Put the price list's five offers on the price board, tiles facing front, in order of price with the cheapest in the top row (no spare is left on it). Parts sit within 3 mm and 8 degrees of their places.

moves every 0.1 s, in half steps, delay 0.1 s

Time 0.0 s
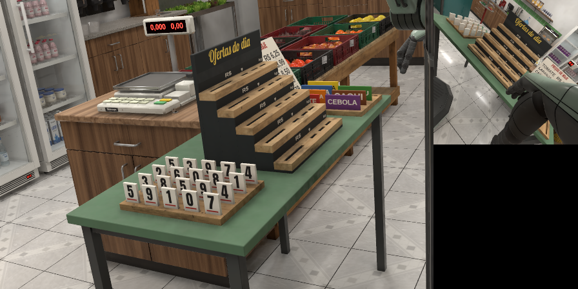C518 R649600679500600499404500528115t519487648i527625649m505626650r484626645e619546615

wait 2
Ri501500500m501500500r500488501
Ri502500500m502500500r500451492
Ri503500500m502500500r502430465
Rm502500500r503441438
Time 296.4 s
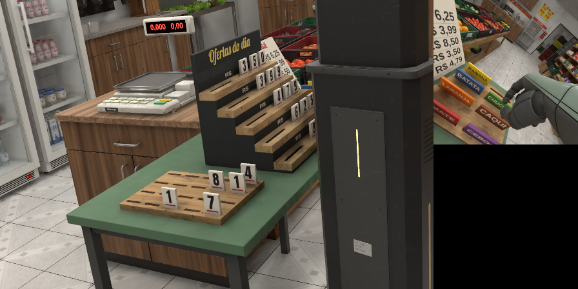C518 R597607753501600502554498584000t523560644i527592650m507540610r487546571e597551639

R480500500500496500500 B500501494
R480498502 B500501494
R484498502 B500501495
R486500499500498502500 B500501495
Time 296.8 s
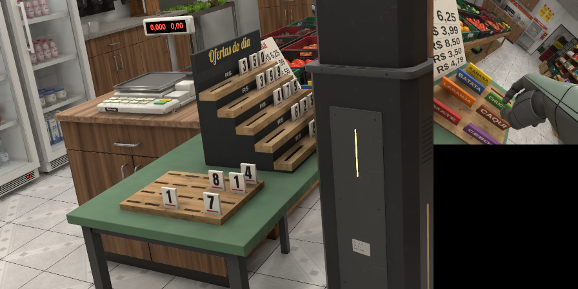C518 R596607753501600502554498584000t523560644i527592650m507540610r487546571e597551640

R486500499 B500501495
R488500499500498500500 B500501496
R488500499 B500501497
R488500501500498500500 B500501497
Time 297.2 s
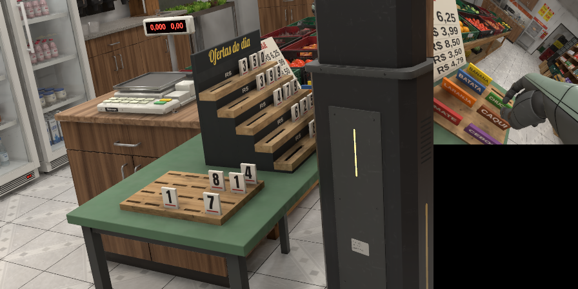C518 R596607753501600502554498584000t523560644i527592650m507540610r487546571e597551639

R490498501 B500501497
R494498501500498500500
R496500500 B500501498
R494500499
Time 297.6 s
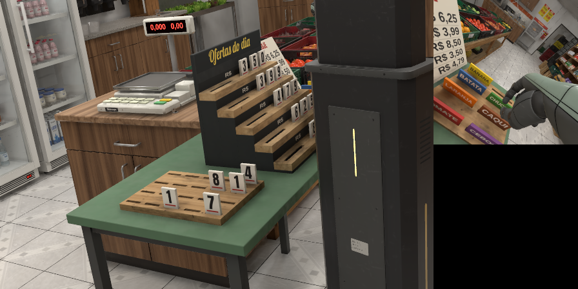C518 R595607753501600502553498585000t523560644i527592650m507540610r487546571e597550640

R494500499
R510500499
R538500498500506500500
R546500497500508500500 B501501502
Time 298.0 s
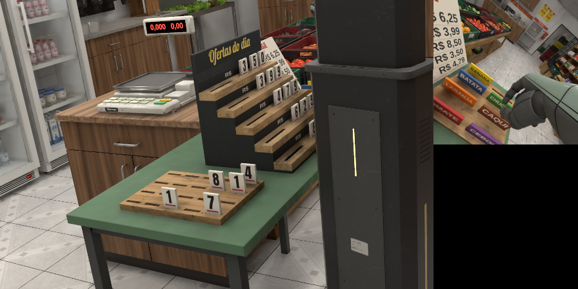C518 R597607753501600502554498584000t523560644i527592650m507540610r487546571e598551639

R528500497 B501501503
R510500497 B502501503
R504500496500502500500 B503501504
R503500494 B503501505
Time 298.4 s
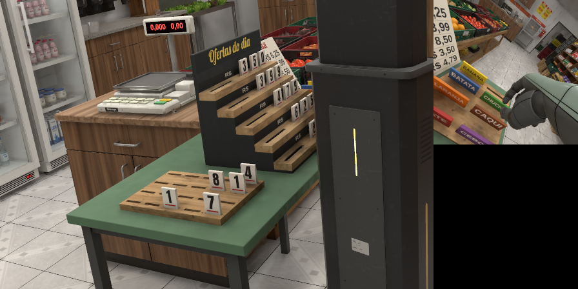C518 R601607753501600502555498583000t523560644i527592650m507540610r487546571e599551639

R509500493500502500500 B503501505
R511500493500502500500 B504501507
R509500493500502500500 B505501508
R509500493500504500500 B505501508
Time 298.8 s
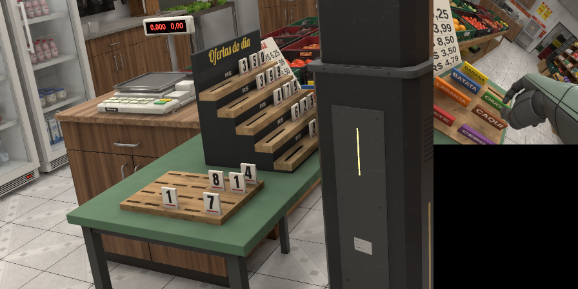C518 R600607753501600502555498584000t523560644i527592650m507540610r487546571e600552639

R513500493 B506501509
R515500490500504500500 B506501511
R517500488500504500500 B507501511
R521500488500504500500 B507501512
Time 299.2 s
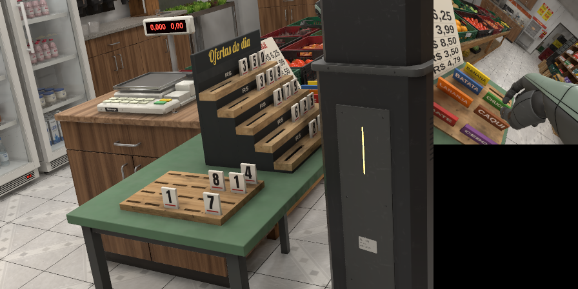C518 R599607753501600502555498584000t523560644i527592650m507540610r487546571e600554639

R521500488500506500500 B508501512
R523500488500506500500 B508501514
R523500488500506500500 B508501514
R525500485500506498500 B509501515
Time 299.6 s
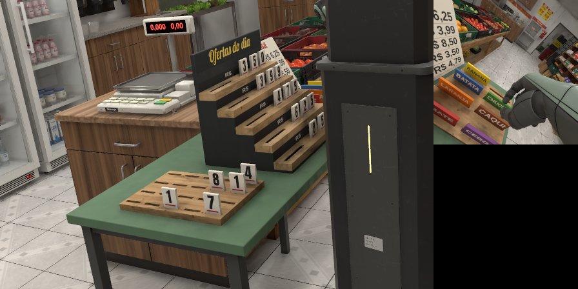C518 R598607753500600502554498584000t523560644i527592650m507540610r487546571e602556640

R524500483500506498500 B510501516
R527500485500506500500 B510501517
R531502485500506500500 B510501517
R530500483500506500500 B510501518
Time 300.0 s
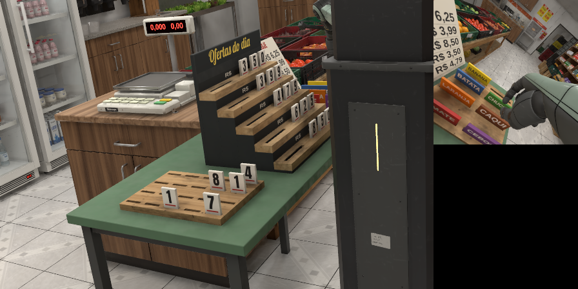C518 R597607753501600503554497584000t523560644i527592650m507540610r487546571e603558640

R532498483498508500500 B511501518
R534500482498508500500 B511501519
R534500482500508500500 B512501518
R536500482500508498500 B512501519
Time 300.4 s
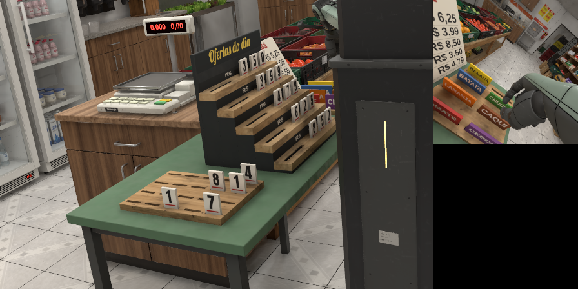C518 R596607753500600502553498585000t523560644i527592650m507540610r487546571e605560641

R538500482500508498500 B512501519
R538502480500510500500 B512501520
R538500480500510500500 B513501521
R538500480500508500500 B513501521
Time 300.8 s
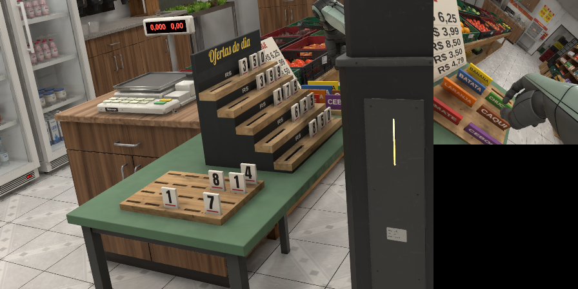C518 R596607753501600503553498585000t523560644i527592650m507540610r487546571e607562642

R540500480500508500500 B513501520
R542500480498510500500 B513501521
R542500480498510500500 B514501522
R542500480500510498500 B514501521
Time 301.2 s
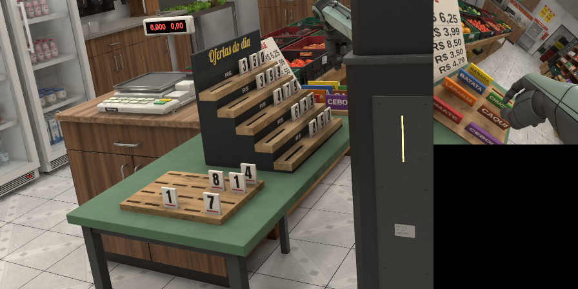C518 R596607752500600502553498585000t523560644i527592650m507540610r487546571e608564642

R544502479500510498500 B514501520
R544500479500510500500 B513501521
R544500477500510500500 B513501522
R542500478500510498500 B514501522
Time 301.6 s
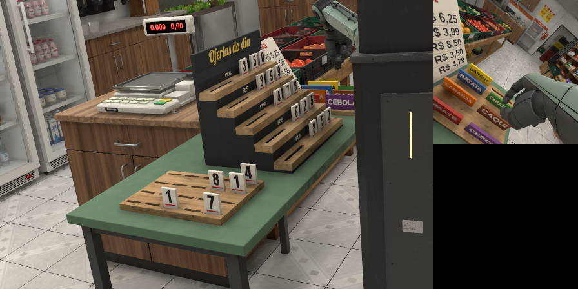C518 R596607752500600502553498585000t523560644i527592650m507540610r487546571e611566643

R542500478500510498500 B514501522
R544500481500510500500 B514501521
R544502481498510500500 B514501522
R544500479498510500500 B514501521
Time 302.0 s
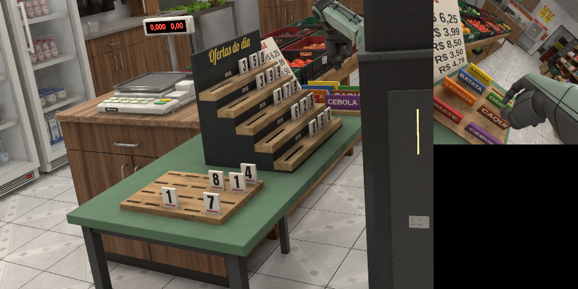C518 R596607752500600503552498585000t523560644i527592650m507540610r487546571e613568645

R544500477500510498500 B514501521
R544500477500510498500 B513501521
R542500482500510500500 B513501521
R542500480500510500500 B513500521
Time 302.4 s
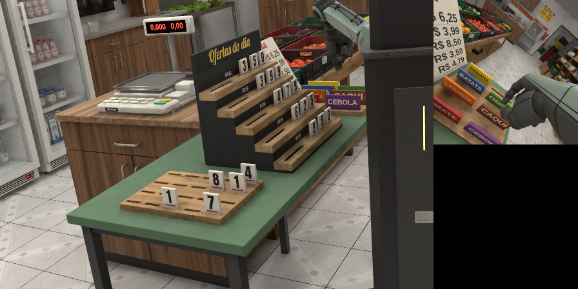C518 R597607752501600502553498585000t523560644i527592650m507540610r487546571e615569645

R542500480500510500500 B513500521
R542502480500510498500 B513500521
R540500482500508498500 B513500521
R538500482500508500500 B513500521
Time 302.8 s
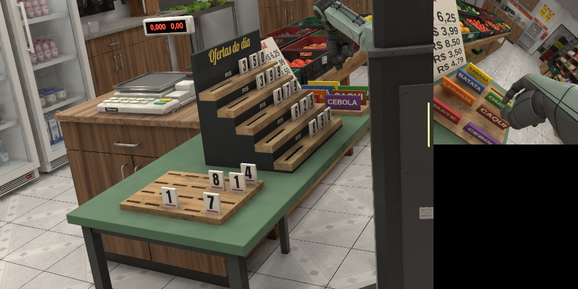C518 R597607752501600503553497585000t523560644i527592650m507540610r487546571e616570646

R540500482500510500500 B512500521
R538500482500510498500 B512500520
R538500482500508498500 B512500520
R536500482500508500500 B511500520
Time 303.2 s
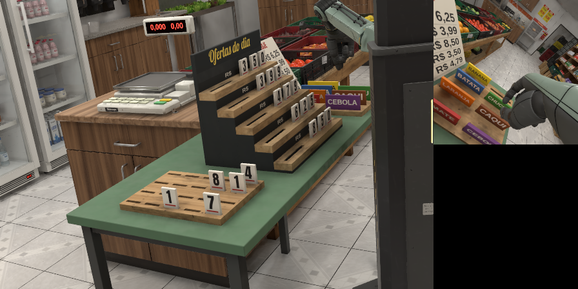C518 R598607753501600503553497585000t523560644i527592650m507540610r487546571e618571647

R534500482498508500500 B511500520
R535500484498508500500 B511500520
R535500486500508500500 B510500518
R535502484500508498500 B510500518
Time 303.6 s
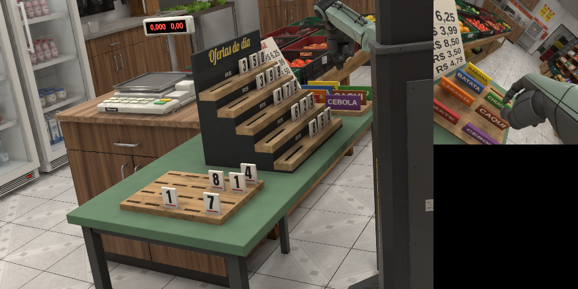C518 R598607753500600502553498585000t523560644i527592650m507540610r487546571e619571647

R533500485500508498500 B510500518
R529498487500508500500 B509500517
R529500487500506500500 B508500515
R529500487500506500500 B508500515
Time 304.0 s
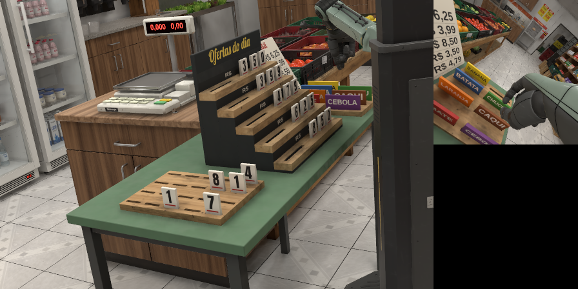C518 R599607753500600502554498584000t523560644i527592650m507540610r487546571e620571648

R527500489500506500500 B508500515
R525500489500506498500 B507500514
R523500492500506498500 B507500513
R523500492500506500500 B506500512
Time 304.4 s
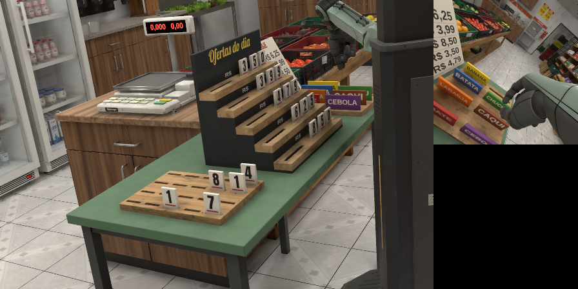C518 R599607753501600502554498584000t523560644i527592650m507540610r487546571e620571648

R521500492500504500500 B506500510
R521500492500504500500 B505500509
R519500492500504500500 B505500509
R516500494500504498500 B504500509
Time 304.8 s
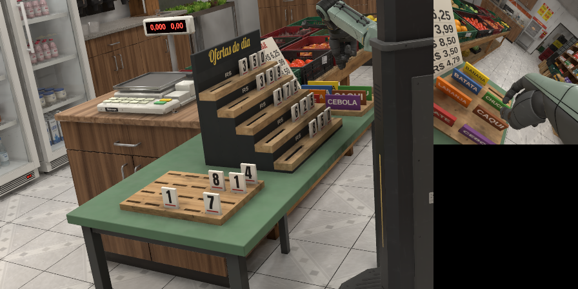C518 R600607753500600502555498584000t523560644i527592650m507540610r487546571e621571648

R514500497500504498500 B504500507
R512500497500504500500 B503500506
R512500497 B502500505
R512500497500502500500 B502500504
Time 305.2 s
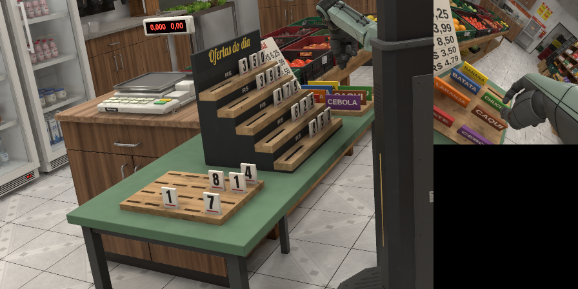C518 R601607753501600502555498583000t523560644i527592650m507540610r487546571e621571648

R508498497
R506500499500502500500 B501500501
R506500499
R504500500
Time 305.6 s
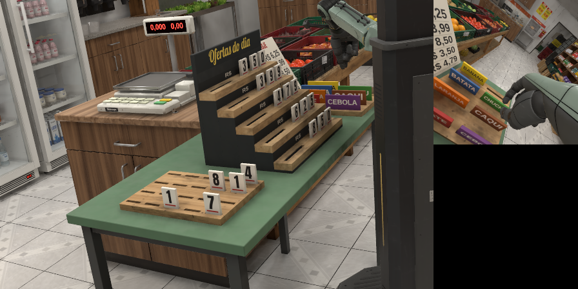C518 R602607754501600502556498583000t523560644i527592650m507540610r487546571e621571648

R502500500
hold
R502500500
hold
hold
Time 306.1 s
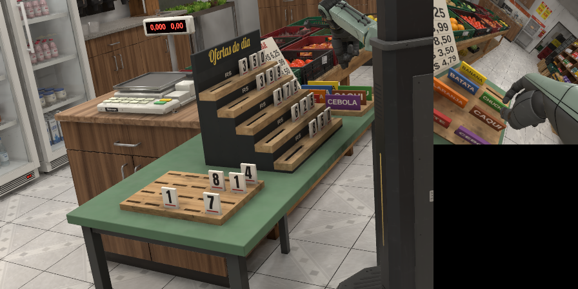C518 R602607754501600502556498583000t523560644i527592650m507540610r487546571e621571648

Rt495487504i502493501m500505509r500501504
Rt497472505i503488500m500533537r500503509
Ri503493500m500534534
Rt496473503i502502500m500533524
Rt499483500i501508500m501524507
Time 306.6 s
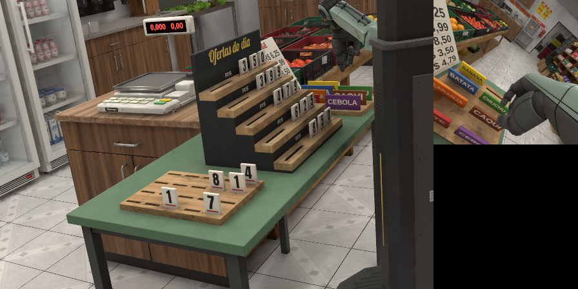C518 R602607754501600502556498583022t520535649i530583650m507569644r487548579e621571648

Rt500486500i500510500m501517505
Rt500488499i500511500m501517503
Rt500488500i500511500m501516501
Rt500488500i500511500m500515500
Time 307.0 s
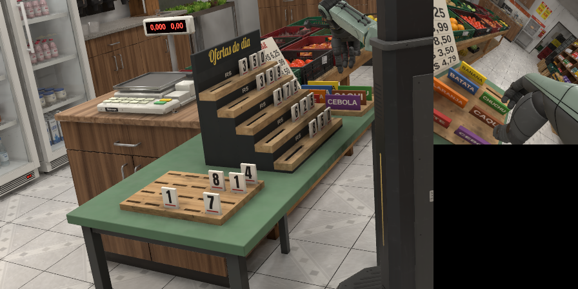C518 R602607754501600502556498583058t519517649i531596650m508593650r487549580e621571648

Rt500489500i500511500m500513500
Rt500494500i500505500m500506500
R500502502t500511500i500493500m500492500
R502504504t500513500i500489500m500488500
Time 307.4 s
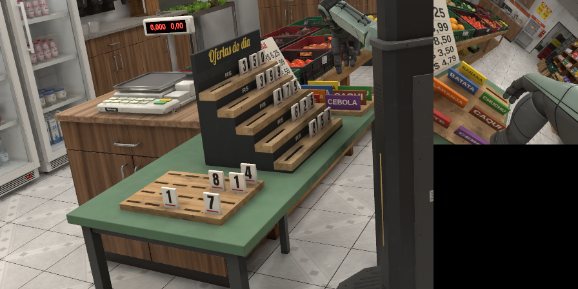C518 R602607754501600502556498583082t519506649i531607650m508607650r487549580e621571648

R502508504i500489500m500488500
R504512504t500508500i500491500m500491500
R505516508t500509500i500490500m500491500
R505518510t500509500i500489500m500490500
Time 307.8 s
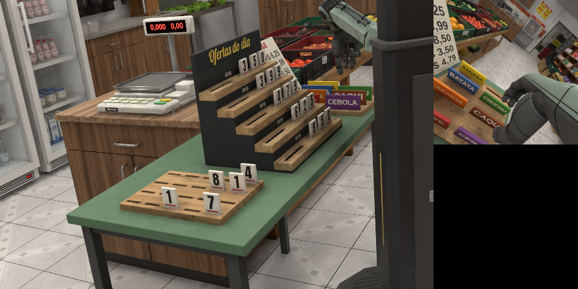C518 R603609755501600502556498583052t519520649i531592650m508591650r487549580e620571648

R507520509t500509500i500489500m500495500
R507520509t500503500i500494500m500494500
R505520508t500504500i500496500m500495500
R505518508t500501499m500499499
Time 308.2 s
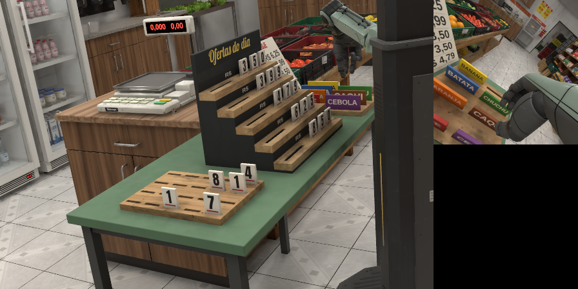C518 R604614757501600502556498583033t519529649i531581650m508583650r487549580e620571649

R505520508t500506499i500496499m500498499r500500498
R505520506t500502500i500500499m500499500r500499500
R505520506t500503500i500499500m500498500r500500499
R503522506t500505499i500498500m500497499r500500498
